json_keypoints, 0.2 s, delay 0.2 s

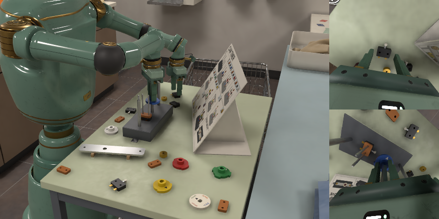R 416 25 107, 0 0 -100, -62 78 0, 23. L 443 286 31, 0 0 -100, 60 -80 0, 57. Base. Camera 814 -1149 662, -26 86 -44, 96 29 0
{"right": {"points": [416.3, 25.3, 227.1, 429.1, 8.5, 107.1, 402.7, 41.9, 107.2]}, "left": {"points": [443.1, 286.0, 151.5, 466.3, 254.8, 31.5, 419.7, 316.7, 31.4]}, "base": [0.0, 0.0, 0.000]}

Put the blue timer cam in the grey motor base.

{"right": {"points": [416.8, 25.5, 226.7, 434.4, 3.0, 106.6, 398.3, 47.8, 106.7]}, "left": {"points": [443.1, 285.8, 151.5, 466.3, 254.6, 31.6, 419.7, 316.5, 31.5]}}
